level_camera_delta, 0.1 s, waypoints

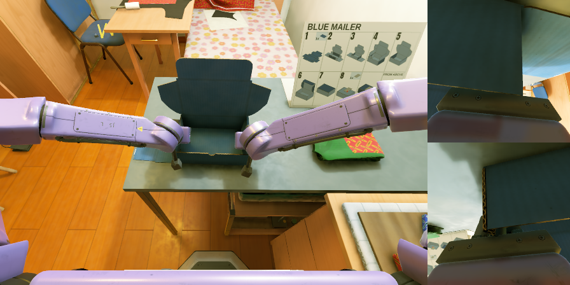R 114 544 390, 3 81 58, -100 0 4, 28. L -115 547 420, 3 79 61, -100 0 4, 7. Base. Head 0 55. Camera 573, 0 82 58, 100 0 0

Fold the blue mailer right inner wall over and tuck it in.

R505513503501500500489 L501507501500500500493 B500500500
